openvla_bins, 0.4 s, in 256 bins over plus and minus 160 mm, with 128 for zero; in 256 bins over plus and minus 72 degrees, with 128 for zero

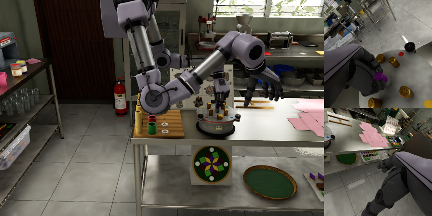R 335 -29 986, 0 90 43, 84 -23 50, 96, tips 15 -12 123, 26 105 124, 5 106 125, -16 106 122, -40 102 103. L 311 -26 1586, -1 90 43, -15 -42 89, 17, tips 15 -31 124, 22 -63 125, 5 -62 124, -12 -43 56, -28 -40 51. Base. Camera 806, 0 -90 -43

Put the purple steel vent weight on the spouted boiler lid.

128 128 128 128 128 128 255 128 128 128 128 128 128 128 128 128 128 128 128 128 128 128 128 132 130 128 128 128 5 127 135 130 129 124 129 128 125 129 128 128 128 128 128 128 128 128 128
